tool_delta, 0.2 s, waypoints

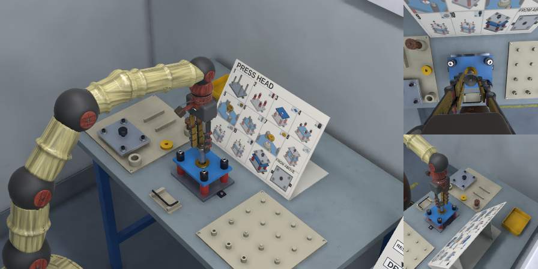R -15 1321 1493, 0 100 0, 64 0 -77, 34. Base. Camera 1470, -1 65 76, 100 1 0

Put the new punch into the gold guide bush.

R500500503500500500491 B500500500
